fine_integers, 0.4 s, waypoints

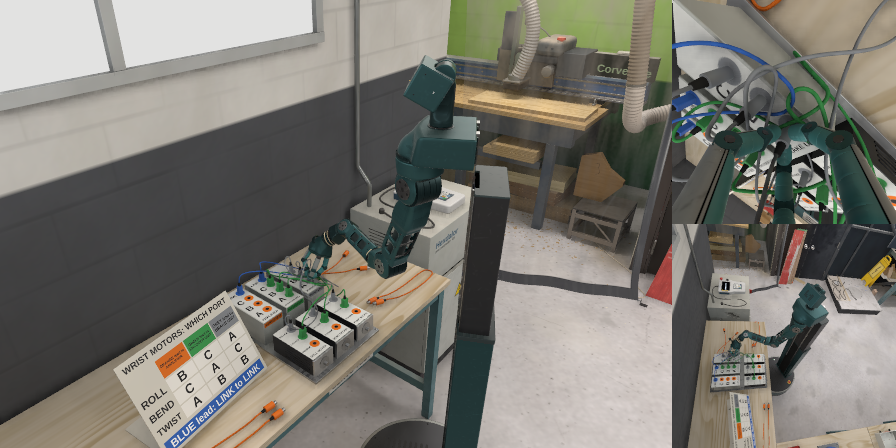R 488 -228 138, 33 30 -89, -91 34 -22, 11, tips 0 -13 151, 12 7 151, -12 7 151. Base. Camera -25 1326 1252, 22 -85 -48, -97 -24 -2
48834,-22834,13762,-15792,21648,729,1063,0,-1277,15150,1237,714,15093,-1193,689,15104,0,0,0

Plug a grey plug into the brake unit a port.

48853,-22855,14394,-15752,21598,714,0,0,528,14130,-1025,-564,13524,1015,-587,13583,9,1,4
